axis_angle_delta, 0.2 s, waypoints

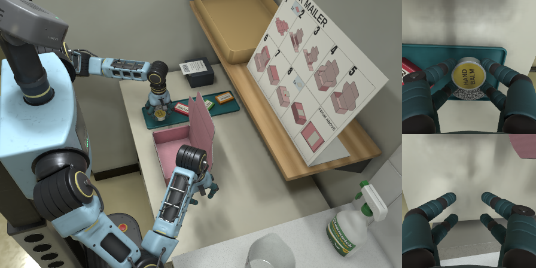R 420 -157 937, 18 1 -98, 98 7 18, 34, tips 18 -25 131, 19 25 131, -19 25 131, -19 -25 131. L 397 290 850, 0 0 -100, -100 -2 0, 31, tips 19 23 131, 19 -24 130, -19 -24 131, -19 23 130. Base. Camera 201 -649 1906, 24 58 -78, 95 -32 6

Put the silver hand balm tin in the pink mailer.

right position: 0.0 -0.1 0.0; rotation: 0.99 -0.16 0.02 0.1; gripper: 3.5; thumb: 0.0 0.0 0.0; index: 0.0 0.1 0.0; middle: 0.0 0.1 0.0; ring: 0.0 0.0 0.0
left position: -0.1 -1.8 5.4; rotation: 0.00 0.00 1.00 13.1; gripper: 1.6; thumb: 0.0 -1.1 -0.3; index: 0.0 1.6 -0.5; middle: 0.0 1.7 -0.5; ring: 0.0 -1.5 -0.4
base: 0.0 0.0 0.0
